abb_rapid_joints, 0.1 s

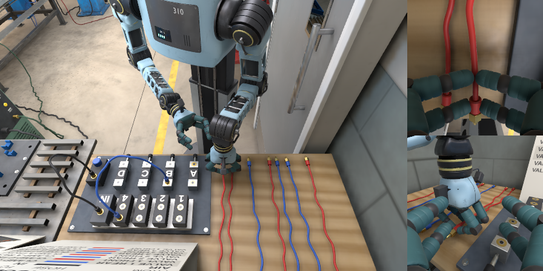R joints -11 18 -61 107 -26 3 114, 267 169 972, 44 90 -3, 90 -44 0, 60, tips 19 -38 131, 19 39 131, -19 39 131, -19 -39 131. L joints -25 -2 7 131 2 -105 113, 281 271 870, 2 1 -100, 49 -87 0, 1, tips 19 8 107, 19 -9 108, -19 -11 108, -19 12 108. Torso joints 805. Base. Camera 670 483 1591, -52 -38 -77, -53 84 -6
T_ROB_R: MoveAbsJ [-11.0,18.0,-61.2,107.0,-25.5,2.5,114.1], vmax, fine, tool0;
T_ROB_R: g_MoveTo 60.5;
T_ROB_R: Set_thumb [18.6,-38.1,130.8];
T_ROB_R: Set_index [18.6,38.5,130.7];
T_ROB_R: Set_middle [-18.6,38.7,131.0];
T_ROB_R: Set_ring [-18.6,-38.7,130.9];
T_ROB_L: MoveAbsJ [-25.3,-1.5,7.4,131.3,1.6,-104.8,112.6], vmax, fine, tool0;
T_ROB_L: g_MoveTo 0.6;
T_ROB_L: Set_thumb [18.6,7.9,107.4];
T_ROB_L: Set_index [18.6,-8.9,107.9];
T_ROB_L: Set_middle [-18.6,-11.2,107.7];
T_ROB_L: Set_ring [-18.6,11.9,107.7];
Set_torso [805.4];
Set_base [0.0,0.0,0.0];

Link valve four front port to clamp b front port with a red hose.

T_ROB_R: MoveAbsJ [-11.0,17.9,-61.2,106.9,-25.5,2.6,114.1], vmax, fine, tool0;
T_ROB_R: g_MoveTo 60.2;
T_ROB_R: Set_thumb [18.6,-38.8,130.7];
T_ROB_R: Set_index [18.6,38.6,130.5];
T_ROB_R: Set_middle [-18.6,38.7,130.8];
T_ROB_R: Set_ring [-18.6,-38.6,130.7];
T_ROB_L: MoveAbsJ [-18.8,2.9,11.6,133.2,5.4,-108.9,106.8], vmax, fine, tool0;
T_ROB_L: g_MoveTo 0.0;
T_ROB_L: Set_thumb [18.8,1.2,102.8];
T_ROB_L: Set_index [18.6,3.1,99.4];
T_ROB_L: Set_middle [-18.6,-0.8,99.6];
T_ROB_L: Set_ring [-18.6,0.9,99.7];
Set_base [-0.1,0.0,0.0];
